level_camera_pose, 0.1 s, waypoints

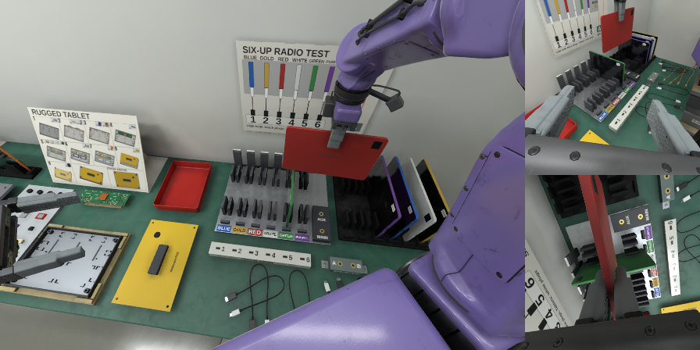R 183 376 401, 1 100 0, -20 0 -98, 12. L -327 341 156, 83 33 46, 42 17 -89, 94. Base. Head -21 52. Camera 1526, 0 79 61, 100 0 0
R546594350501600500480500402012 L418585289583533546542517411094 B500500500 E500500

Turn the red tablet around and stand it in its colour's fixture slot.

R528594353500600500539500408000 B500500499
